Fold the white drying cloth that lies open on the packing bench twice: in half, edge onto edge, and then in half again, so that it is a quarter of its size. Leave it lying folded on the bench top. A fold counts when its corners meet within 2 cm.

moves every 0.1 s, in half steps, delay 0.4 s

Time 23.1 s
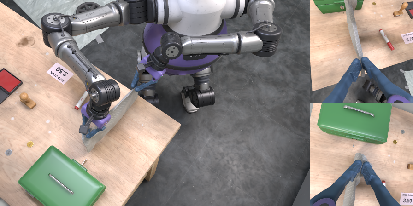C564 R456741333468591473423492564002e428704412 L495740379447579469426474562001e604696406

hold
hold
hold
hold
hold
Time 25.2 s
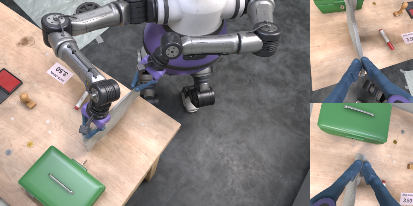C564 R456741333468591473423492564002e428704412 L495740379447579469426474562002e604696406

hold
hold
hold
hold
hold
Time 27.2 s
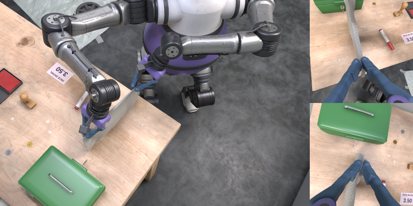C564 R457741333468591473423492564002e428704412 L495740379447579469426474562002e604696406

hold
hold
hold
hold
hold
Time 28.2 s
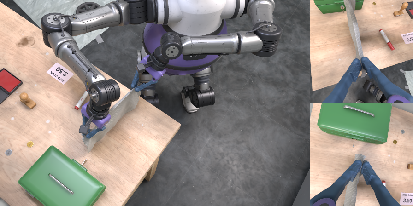C564 R457741333468591473423492564002e428704412 L495740379447579469425475562002e604696406

hold
hold
hold
hold
hold
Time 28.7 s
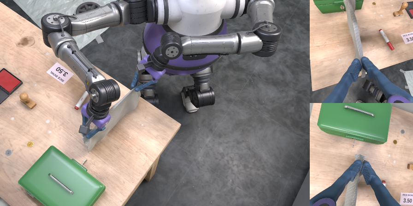C564 R456741333468591473423492564002e428704412 L495741379447579469426474562002e604696406

R520520481504500507500 L520520481503500503500
R542540463509500513500 L542540463505500506500
R557550452512500516500 L555550454508500509500
R555552454511500515500 L555552454507500507500
R552556456509500513500 L552556456505502506500
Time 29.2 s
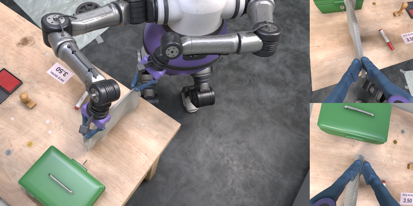C564 R457742333467591473423491564002e428704412 L495741379447579469426474562002e604696406

R552560456509500513500e578508440 L552560456505500506500
R551558458509500513500 L551560458507500507500
R547554459509498513500 L548556461504500507500
R541552465510498510500 L541552465504500504500
R536550469508500509500 L536548469504500504500
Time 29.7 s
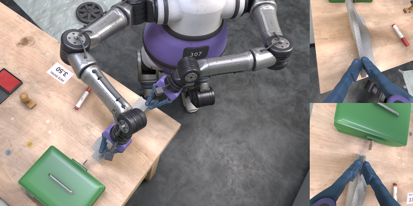C564 R471756321455588483426474562002e446704395 L510755366442577474428466560002e619707400

R531542474505500509500 L531542474504500504500
R525534480503498506500 L526536478
R519526485 L520526484501498501500
R516518488500500500500 L516518488
R509508492 L509508492500500500500
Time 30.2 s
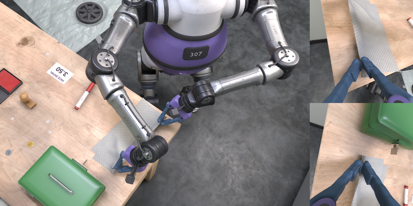C564 R483771311446583492430460559002e468711382 L522770356437575477430459558002e630720399

R503506497
L500500500
R500502500
hold
hold
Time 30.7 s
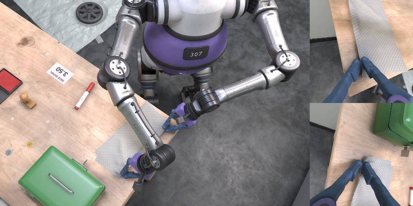C564 R487776307444582492430458558002e477716379 L526775353437574478430458558002e633726399

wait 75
R500500500500500500524
R501496499
R500496497
R504500496
R506504495
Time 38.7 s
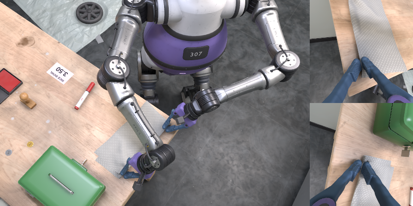C564 R488776307444583492430458558002e477716379 L526775353437574478430458558002e633726399

R507500493
R509498492
R510496490
R509490492
R507482493500500500514
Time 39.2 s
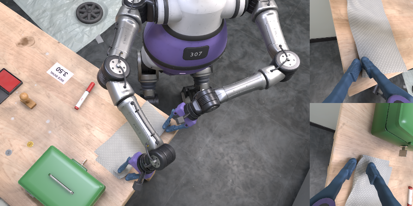C564 R488774307444582492430458558025e477715379 L526775353437574478430458558002e633726399

R507470493
R506464495
R503476497
hold
hold
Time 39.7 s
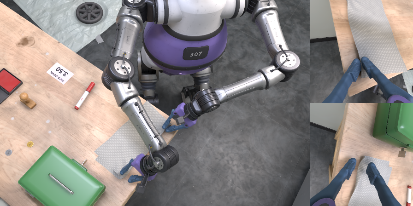C564 R490771305444583492430458558032e481715378 L526775353437574478430458558002e633726399

hold
hold
hold
hold
hold
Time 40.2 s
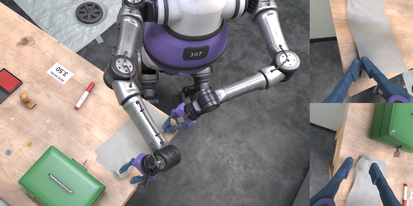C564 R491767304444583492430458558040e483713378 L526775353437574478430458558002e633726399

hold
hold
hold
hold
hold
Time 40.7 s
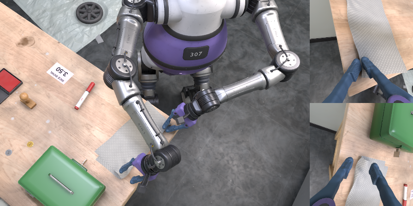C564 R491767304444583492430458558040e483713378 L526775353437574478430458558002e633726399

hold
hold
hold
hold
hold
hold
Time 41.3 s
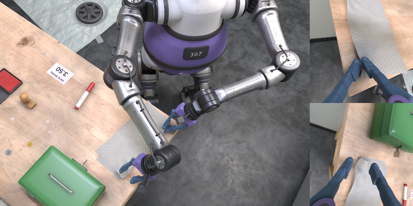C564 R491767304444583492430458558040e483713378 L526775353437574478430458558002e633726399

hold
hold
hold
hold
hold
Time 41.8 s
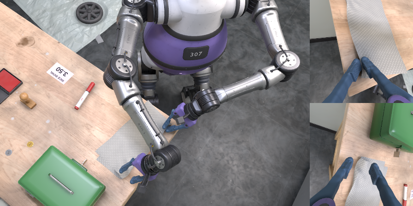C564 R491767304444583492430458558040e483713378 L526775353437574478430458558002e633726399

hold
hold
hold
hold
hold
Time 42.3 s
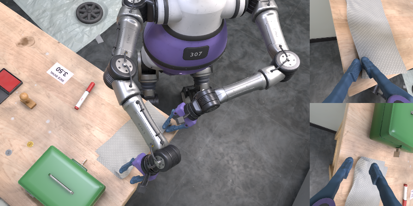C564 R491767304444583492430458558040e483713378 L526775353437574478430458558001e633726399

hold
hold
hold
hold
hold
hold
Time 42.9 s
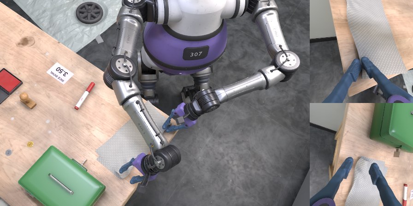C564 R491767304444583492430458558040e483713378 L526775353437574478430458558001e633726399

hold
hold
hold
hold
hold
hold
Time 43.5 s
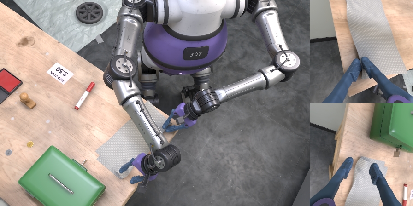C564 R491767304444583492430458558040e483713378 L526775353437574478430458558001e633726399

hold
hold
hold
hold
hold
